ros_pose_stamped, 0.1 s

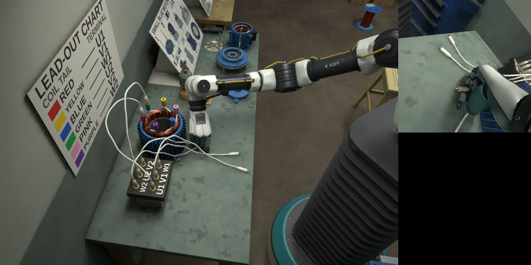R 462 -457 3, 5 2 -100, 36 93 4, 13, tips 18 27 107, 17 67 108, 7 43 74, -10 40 66, -21 39 59. Base. Camera 834 143 911, -33 -55 -77, -86 51 0
pose: {position: {x: 0.4616, y: -0.4567, z: 0.0034}, orientation: {x: 0.183, y: 0.983, z: 0.014, w: 0.020}}
gripper: {position: 0.0129}
thumb: {thumb_x: 0.0176, thumb_y: 0.0272, thumb_z: 0.1066}
index: {index_x: 0.0173, index_y: 0.0670, index_z: 0.1076}
middle: {middle_x: 0.0066, middle_y: 0.0434, middle_z: 0.0740}
ring: {ring_x: -0.0101, ring_y: 0.0400, ring_z: 0.0659}
little: {little_x: -0.0211, little_y: 0.0387, little_z: 0.0592}
base: {forward: 0.0000, left: 0.0000, turn_left: 0.000}

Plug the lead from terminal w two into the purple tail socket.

pose: {position: {x: 0.4621, y: -0.4569, z: -0.0022}, orientation: {x: 0.183, y: 0.983, z: 0.014, w: 0.021}}
thumb: {thumb_x: 0.0174, thumb_y: 0.0267, thumb_z: 0.1066}
index: {index_x: 0.0170, index_y: 0.0677, index_z: 0.1076}
middle: {middle_x: 0.0066, middle_y: 0.0436, middle_z: 0.0734}
ring: {ring_x: -0.0101, ring_y: 0.0401, ring_z: 0.0657}
little: {little_x: -0.0208, little_y: 0.0388, little_z: 0.0592}
base: {forward: -0.0001, left: -0.0001, turn_left: 0.000}
